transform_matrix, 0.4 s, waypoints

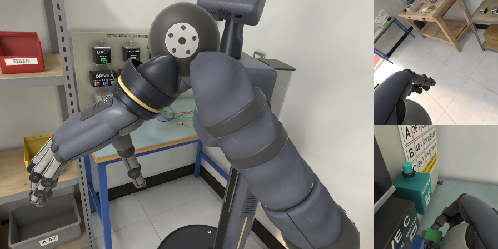R 146 -763 201, 21 -58 -79, -94 -34 0, 7, tips 17 31 124, 15 61 126, 7 46 62, -10 43 56, -22 42 51. L 389 470 432, 0 0 -100, -100 0 0, 96, tips 15 12 123, 21 -106 124, 4 -106 125, -13 -107 122, -28 -104 102. Base. Camera 331 744 666, -19 -87 -46, -98 17 9
right matrix: 0.271 -0.939 0.211 0.146 -0.737 -0.344 -0.582 -0.763 0.619 0.002 -0.785 0.201; gripper: 0.007; thumb: 0.017 0.031 0.124; index: 0.015 0.061 0.126; middle: 0.007 0.046 0.062; ring: -0.010 0.043 0.056; little: -0.022 0.042 0.051
left matrix: 0.001 -1.000 0.003 0.389 -1.000 -0.001 -0.003 0.470 0.003 -0.003 -1.000 0.432; gripper: 0.096; thumb: 0.015 0.012 0.123; index: 0.021 -0.106 0.124; middle: 0.004 -0.106 0.125; ring: -0.013 -0.107 0.122; little: -0.028 -0.104 0.102
base: 0.000 0.000 0.000

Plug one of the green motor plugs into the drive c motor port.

right matrix: 0.277 -0.936 0.218 0.148 -0.732 -0.353 -0.583 -0.766 0.622 0.002 -0.783 0.200; gripper: 0.000; thumb: 0.017 0.050 0.118; index: 0.018 0.042 0.119; middle: 0.007 0.046 0.063; little: -0.022 0.042 0.050
